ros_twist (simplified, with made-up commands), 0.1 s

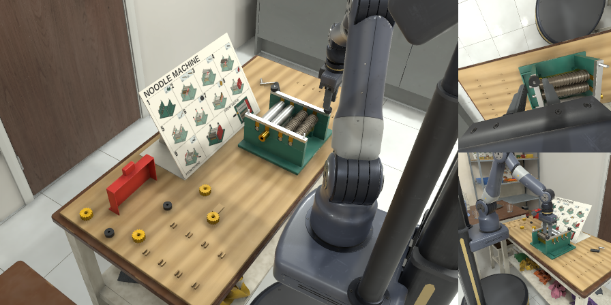R 241 -406 932, 0 0 -100, 5 100 0, 35. Base. Camera -36 744 1791, 35 -64 -69, -87 -49 1

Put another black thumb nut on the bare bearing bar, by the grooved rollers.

twist: {linear: {x: 0.032, y: 0.063, z: 0.056}, angular: {x: 0.00, y: 0.00, z: 0.43}}
gripper: {position: 0.035}
cmd_vel: {linear: {x: 0.000, y: 0.000}, angular: {z: 0.00}}
